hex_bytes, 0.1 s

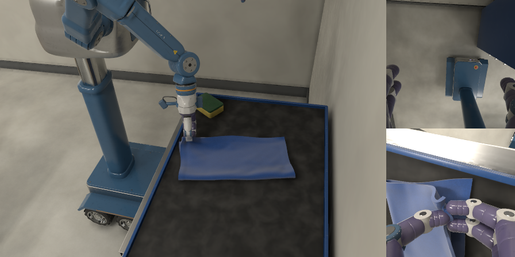R -71 731 760, -1 94 -34, 0 34 94, 0, tips 0 -9 130, 12 3 131, -12 3 130. L 165 520 1351, 0 100 0, -27 0 -96, 126, tips 0 75 145, 12 -74 147, -12 -74 147. Camera 766, -6 67 74, 100 8 0

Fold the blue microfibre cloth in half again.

800800800800800800E77800779826800888819800875819800800800800800800000800800800800800800800800800
